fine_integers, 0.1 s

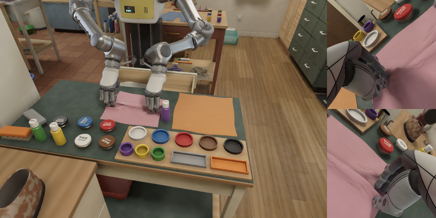R 804 50 816, 4 -7 -100, 100 0 4, 17, tips 16 33 133, 24 64 135, 7 66 135, -11 65 132. L 816 234 815, 5 6 -100, -99 11 -4, 0, tips 20 -53 128, 24 -62 133, 7 -61 132, -11 -64 131. Base. Camera 1505 383 1376, -77 -12 -63, -15 99 0
80449,4974,81606,21714,21593,-401,1667,1571,3258,13289,2420,6444,13498,668,6646,13531,-1112,6464,13179,81585,23440,81452,-20504,22776,237,0,1955,-5312,12773,2361,-6175,13331,656,-6103,13232,-1132,-6408,13131,0,0,0

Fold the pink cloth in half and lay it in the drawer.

80667,4897,81277,21714,21596,-413,1842,1505,3018,13409,2437,6375,13504,644,6420,13512,-1112,6168,13176,81864,23365,81293,-20502,22774,248,0,1955,-6463,12269,2262,-4978,12920,656,-5811,13127,-1132,-6107,13131,-1,5,0
